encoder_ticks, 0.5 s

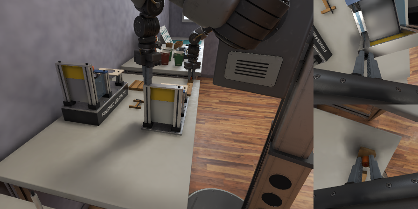R joints 86 60 -124 75 -53 6 -29, 474 -570 836, 0 -1 -100, -68 -74 1, 17. L joints 117 6 -122 120 -53 10 -84, 419 79 1030, 0 0 -100, -97 23 0, 9. Torso joints 805. Base. Camera 14 666 1301, 46 -75 -47, -85 -53 1
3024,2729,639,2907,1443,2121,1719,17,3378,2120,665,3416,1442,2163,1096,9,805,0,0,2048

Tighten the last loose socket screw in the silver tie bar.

3023,2729,639,2907,1444,2121,1719,0,3408,2103,623,3420,1497,2166,315,0,805,0,0,2048
